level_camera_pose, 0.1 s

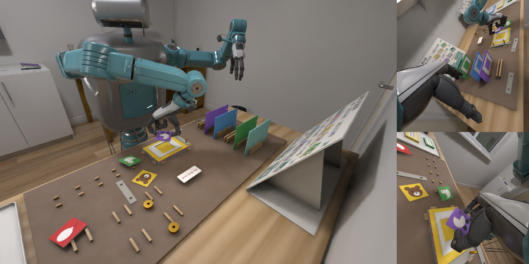R -112 357 557, -2 100 -6, -100 -1 8, 32, tips 15 15 108, 16 79 109, 6 45 63. L 181 200 881, 0 100 0, -9 0 100, 96, tips 15 12 123, 21 -106 124, 4 -106 125. Base. Camera 1230, 2 52 86, 100 -4 0
R472589389498600494400499508032t500500500i500500500m500500500 L545550470500600500491500600096t500500500i500500500m500500500 B500500500

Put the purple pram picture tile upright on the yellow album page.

R472590389500600493400499492017t500506499i501493499
